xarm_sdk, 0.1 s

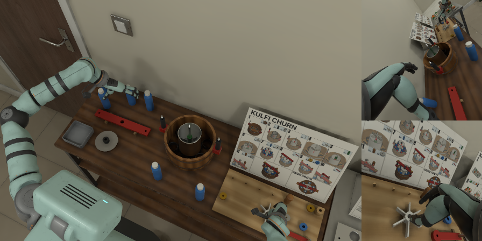R 454 -453 85, 12 25 -96, 90 -44 -1, 19, tips 13 18 105, 13 61 105, 6 37 62. L 556 244 294, 0 0 -100, -48 88 0, 81, tips 13 26 94, 18 -105 94, 4 -105 95. Base. Camera 24 -319 1352, 44 25 -86, 43 -90 -4
right.set_servo_cartesian([453.7, -453.4, 85.1, -179.6, -16.2, 63.6])
right.set_gripper_position(199)
right.move_thumb(12.6, 17.5, 104.6)
right.move_index(13.0, 61.1, 105.0)
right.move_middle(5.5, 36.8, 61.9)
left.set_servo_cartesian([556.5, 244.3, 294.1, 179.9, 0.1, -151.4])
left.set_gripper_position(850)
left.move_thumb(12.6, 26.5, 93.8)
left.move_index(17.9, -105.3, 93.9)
left.move_middle(3.8, -105.4, 94.8)
base.move(0.0, 0.0, 0.0)

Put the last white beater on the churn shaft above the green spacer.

right.set_servo_cartesian([454.2, -453.6, 65.2, -179.9, -15.8, 62.0])
right.set_gripper_position(201)
right.move_thumb(12.5, 17.4, 104.6)
right.move_index(12.9, 60.9, 105.5)
right.move_middle(5.5, 36.6, 61.8)
left.set_servo_cartesian([556.7, 244.5, 293.7, 179.9, 0.1, -151.4])
left.move_thumb(12.3, 26.2, 94.1)
left.move_index(18.0, -105.6, 93.4)
left.move_middle(3.8, -105.4, 94.7)
